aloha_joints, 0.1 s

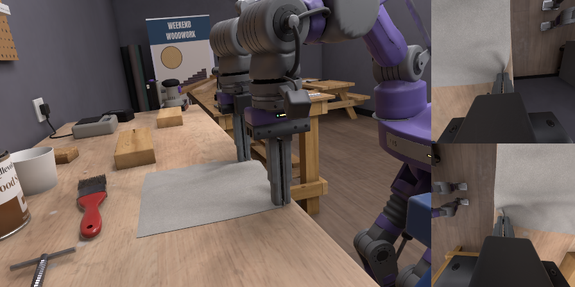R joints -25 43 98 -3 83 -65, 560 92 893, 0 0 -100, 100 -1 0, 2. L joints 11 34 104 2 83 -101, 561 289 893, 0 0 -100, -100 1 0, 2. Torso joints 291. Camera 713 664 1107, -16 -94 -29, -97 20 -11
[0.190, 0.600, 1.823, 0.027, 1.443, -1.769, 0.03, -0.430, 0.751, 1.719, -0.057, 1.455, -1.132, 0.03, 0.291]

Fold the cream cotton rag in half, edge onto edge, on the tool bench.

[0.189, 0.617, 1.817, 0.028, 1.444, -1.768, 0.05, -0.426, 0.765, 1.714, -0.055, 1.452, -1.135, 0.04, 0.291]
